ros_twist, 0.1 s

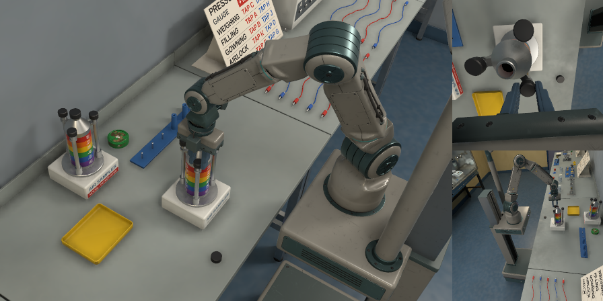R 440 179 237, 1 0 -100, -100 -4 -1, 25. Base. Camera -51 996 1249, 32 -63 -71, -85 -52 8

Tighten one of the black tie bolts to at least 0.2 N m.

twist: {linear: {x: 0.000, y: 0.000, z: 0.000}, angular: {x: 0.00, y: 0.00, z: -0.33}}
gripper: {position: 0.021}
cmd_vel: {linear: {x: 0.000, y: 0.000}, angular: {z: 0.00}}
